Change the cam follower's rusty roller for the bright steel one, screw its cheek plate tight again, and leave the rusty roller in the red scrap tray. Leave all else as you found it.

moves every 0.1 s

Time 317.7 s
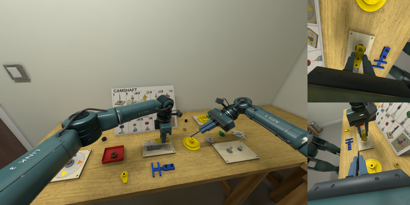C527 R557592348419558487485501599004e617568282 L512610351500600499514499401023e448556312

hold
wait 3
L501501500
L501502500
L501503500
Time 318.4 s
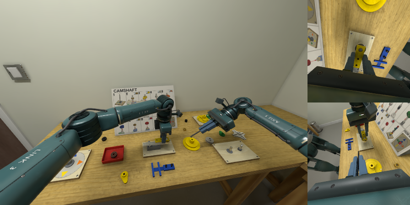C527 R557592348419558487485501599004e617568282 L512611352500600499514499401023e448556312

L501503500
L501503500
L501504500
hold
L501503500
L500503500
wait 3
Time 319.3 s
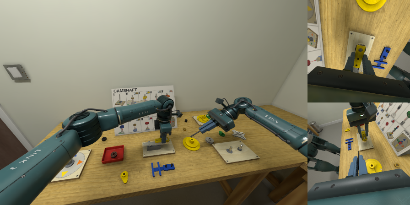C527 R557592348419558487485501599004e617568282 L512611352500600499514499401023e449556312

L500503500500499500500
hold
L501503500
L500503500
hold
L499503500
hold
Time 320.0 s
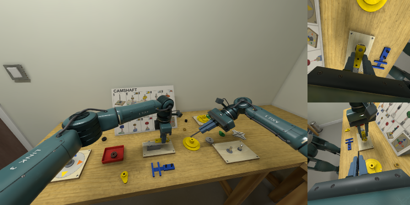C527 R557592348419558487485501599004e617568282 L512611352500600499515499401023e448556312

L499503501
L499503502
L500503502
hold
L501503502
hold
L502503502
L502503501
L502503500
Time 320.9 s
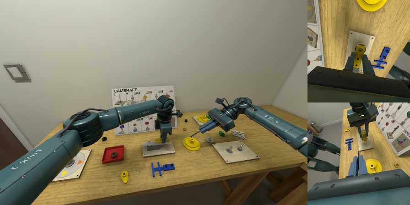C527 R557592349419558487485500599004e617568282 L512611352499600499515499401023e449556312

L501503500
L500503499500501499500
hold
L499503499
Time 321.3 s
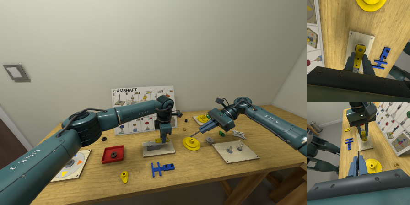C527 R557592348419558487485501599004e617568282 L512611351500600499514499401023e448556312

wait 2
L498503499
hold
L497503500
L497503501
L496503501
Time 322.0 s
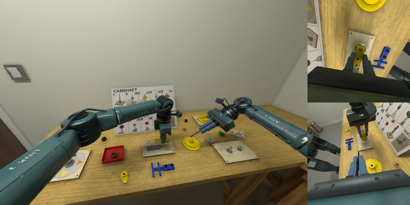C527 R557592348419558487485501599004e617568282 L512611351501600499514499401023e448556312

L496504502
L496504503
L496504504
L496503504
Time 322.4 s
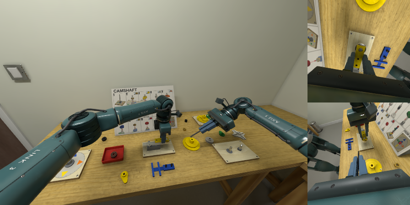C527 R557592349419558487485500599004e617568282 L512611352501600499513499401023e448556312

L497503505
L497504505
hold
L498503503501500501500
L498503502501501501500
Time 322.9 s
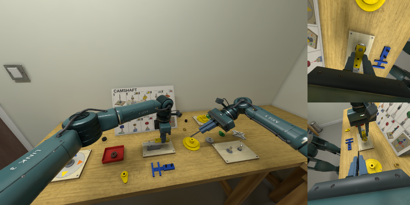C527 R557592349419558487485500599004e617568282 L512611352501600498512498401023e448556312

L498503501501501500500
L498503500501501500500
L499503499
L499503499500501501500
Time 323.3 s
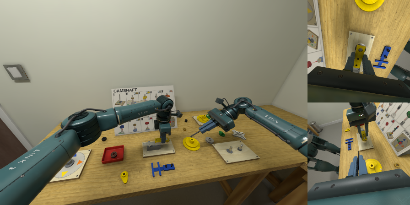C527 R557592348419558487485501599004e617568282 L512611352501600500511500401023e448556312

hold
L499504499
hold
L500503498
hold
L499503497
L499503496
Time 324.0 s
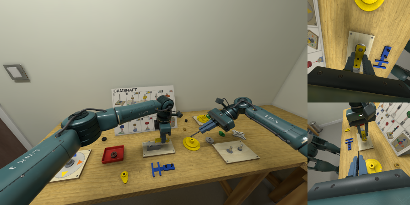C527 R557592348419558487485501599004e617568282 L512611351500600500510500401023e448556312

hold
L498504496
L498503497499500500500
L498503498
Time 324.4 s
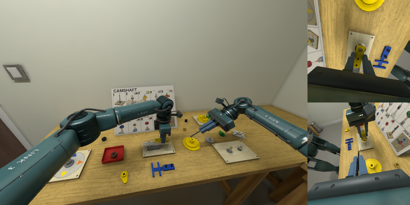C527 R557592348419558487485501599004e617568282 L512611351501600501511501401023e447556312

L499504500498499500500
L499504501
L500503501500499501500
L500503502500499501500
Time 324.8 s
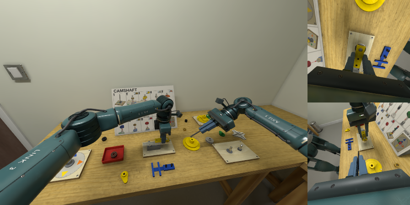C527 R557592349419558487485500599004e617568282 L512611352500600500512500401023e448556312

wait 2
L499504501
L499503501
L500503502
L500503502500501500500
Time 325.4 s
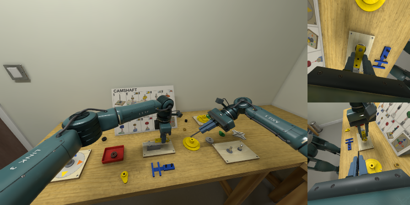C527 R557592348419558487485500599004e617568282 L512611352500600499512499401023e449556312

L499503502500502500500
L499503502500500500500
L500503502500497500500
L500503502500496500500
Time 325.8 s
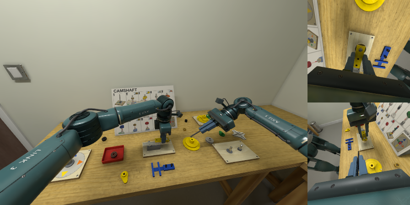C527 R557592348419558487485500599004e617568282 L512611352500600499512499401023e449556312

hold
L499503503501500500500
L500503503
hold
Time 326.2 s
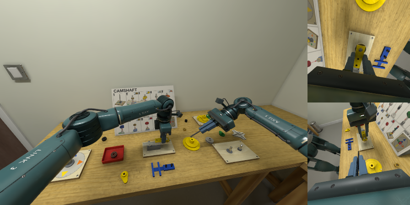C527 R557592349419558487485500599004e617568282 L512611352500600499512499401023e449556312

L500503503500502500500
hold
L500503503501499499500
L501503502501496499500
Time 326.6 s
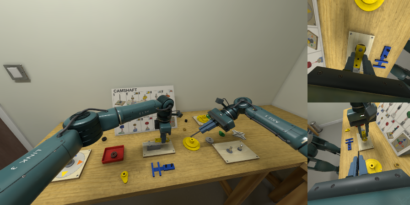C527 R557592349419558487485500599004e617568282 L512611352500600499511499401023e449556312

L500503502
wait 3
L499503503
hold
hold
L499503504501501500500
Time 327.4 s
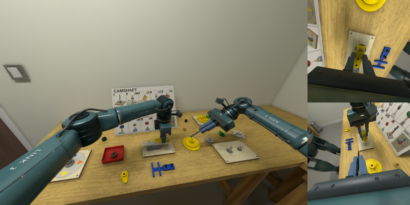C527 R557592349419558487485500599004e617568282 L512611352500600499513499401023e448556312

L499503505501503500500
hold
L500501501500499500500
hold
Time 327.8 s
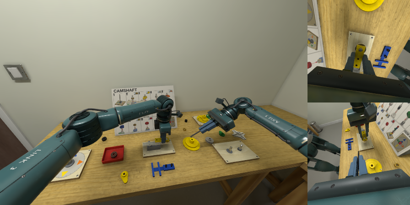C527 R557592349419558487485500599004e617568282 L512611352500600499510499401023e449556312

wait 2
L500501501
hold
L500501501500499500500
L500501501500498500500
L500501500
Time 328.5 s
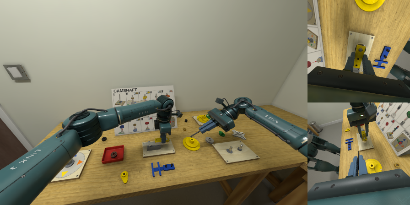C527 R557592348419558487485501599004e617568282 L512611352500600499512499401023e449556312

L500501500500498500500
L500501500500497500500
hold
hold
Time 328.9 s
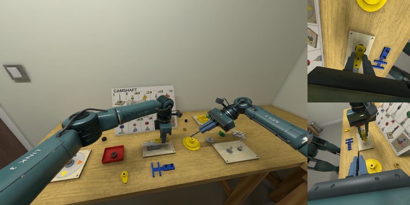C527 R557592348419558487485501599004e617568282 L512611352500600499515499401023e448556312

L500501500500499500500
L499501500
L499501500500499500500
hold
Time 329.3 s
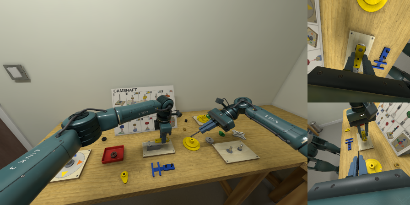C527 R557592348419558487485501599004e617568282 L512611351500600499516499401023e448556312

hold
L500501500500500500515
L500501500500500500511
hold
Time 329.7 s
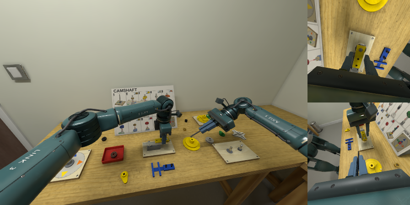C527 R557592348419558487485501599004e617568282 L512611351500600499516499401037e448556312

hold
hold
hold
L500493499
L501487499
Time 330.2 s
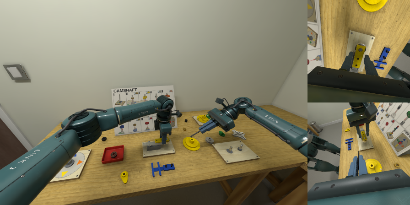C527 R557592348419558487485501599004e617568282 L512610351500600499516499401034e448555312

L501487497
L502490494
L504493487
L507495479500500501494
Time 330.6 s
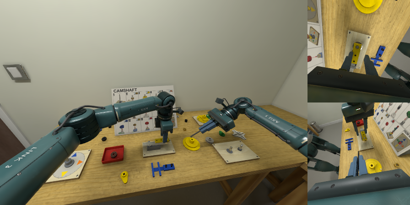C527 R557592348419558487485501599004e617568282 L513605348500600499516499401034e447553312

L508498476
L508501476500500500494
L509505475500500500494
L510508474
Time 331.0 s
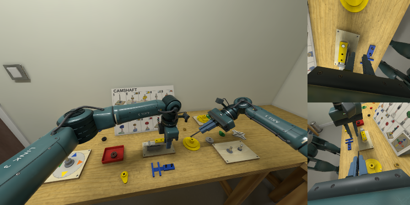C527 R557592348419558487485501599004e617568282 L517606337500600500516500401022e446554312

L509510476
L508512479
L506512484
L504512487
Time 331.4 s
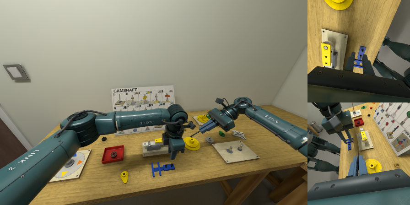C527 R557592348419558487485501599004e617568282 L520611328500600500516500401022e447557312

L501514491
L500515495
L500516497
L501515498
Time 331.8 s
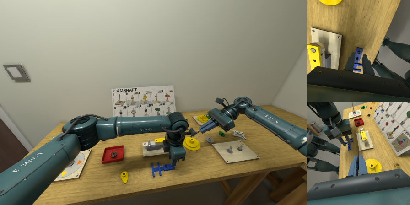C527 R557592348419558487485501599004e617568282 L521617325500600499516499401022e447560311

L501509500
hold
L500500500
hold
L500500500500500500495
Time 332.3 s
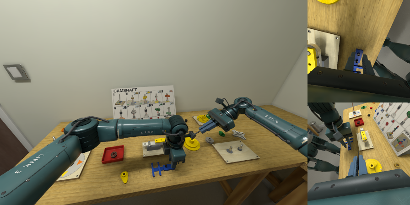C527 R557592348419558487485501599004e617568282 L521619325500600499516499401022e447561311

L500502500
L500504500
L500505501500501500500
L500505501
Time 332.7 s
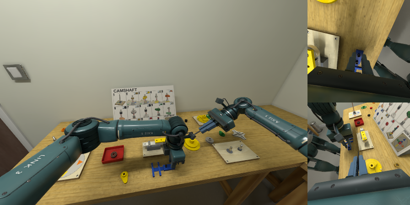C527 R557592348419558487485501599004e617568282 L521621325500600499515499401017e447562311

L500505500
L500504500
hold
L500501500
hold
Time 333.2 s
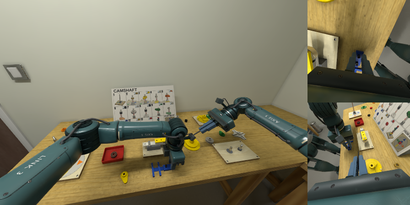C527 R557592348419558487485501599004e617568282 L521623325500600499515499401017e448563311

hold
L500500500500500500495
hold
L500500500500500500495
L500500500500500500497
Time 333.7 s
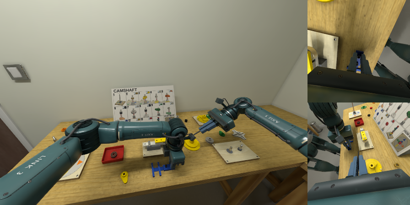C527 R557592348419558487485501599004e617568282 L521623325500600499515499401012e448563311

hold
L500500500500500500497
hold
hold
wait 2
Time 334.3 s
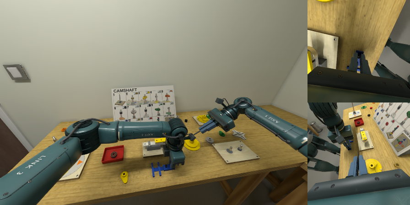C527 R557592348419558487485501599004e617568282 L521623325500600499515499401009e448563311

L500492501
L500483501500498500500
L500478502500494500500
L500478502500490500500
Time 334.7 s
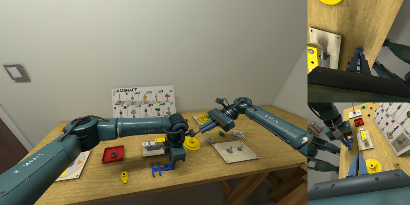C527 R557592348419558487485501599004e617568282 L521617326500600499519499402009e447560311

L500479502500488500500
L499482502500487500500
L499485504500486500500
L499489506500486500500
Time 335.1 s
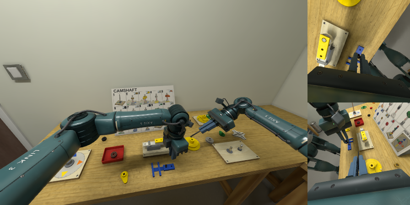C527 R557592348419558487485501599004e617568282 L520608327500600499538500408009e447556312

L498490506500485500500
L497491506500485500500
L496492508500484500500
L495492510500483500500
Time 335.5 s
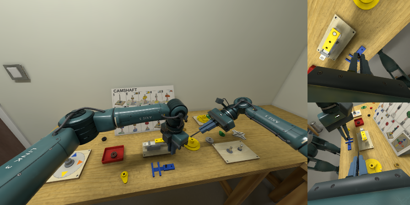C527 R557592348419558487485501599004e617568282 L519604330500600499559499419009e447554312

L495492511500483500500
L494493511500483500500
L494494511500483500500
L494495512500483500500
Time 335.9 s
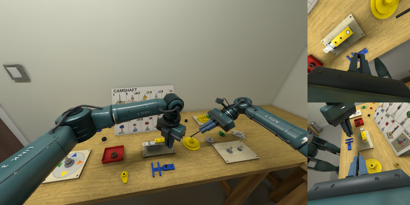C527 R557592348419558487485501599004e617568282 L517601335500600499578499438009e445552312

L494497512500483500500
L495500512500483500500
L495500512500483500500
L495500513500484500500
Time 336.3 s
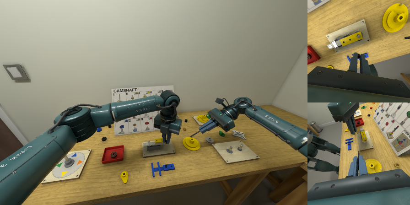C527 R557592348419558487485501599004e617568282 L514601340501600499592499461009e445552312

L494500514500484501500
L494501515501484501500
L494503514501485500500
L494503513500486500500
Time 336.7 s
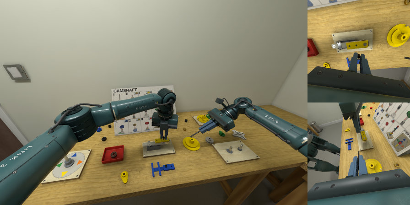C527 R557592348419558487485501599004e617568282 L512601346500600500599500484009e445552312

L496503511500487500500
L498502509500487500500
L499502507500488500500
L499503504501489500500
